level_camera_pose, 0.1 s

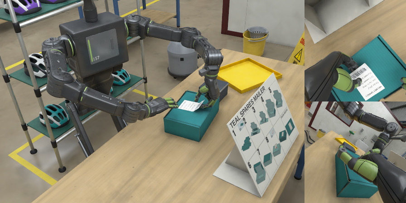R -4 813 1123, 34 87 37, 66 -50 56, 23, tips 91 68 74, 21 106 124, 4 106 126, -12 107 122, -29 103 103. L 162 806 1184, -58 78 23, -64 -61 47, 18, tips 15 -31 124, 24 -63 125, 6 -64 125, -10 -40 66, -21 -39 59. Base. Camera 1768, -4 55 83, 100 7 0
R499703531534587537566450556023t500500500i500500500m500500500r500500500l500500500 L540701546442578523436439547018t500500500i500500500m500500500r500500500l500500500 B500500500

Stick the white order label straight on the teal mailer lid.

R501704533534587537566450556023l501501500
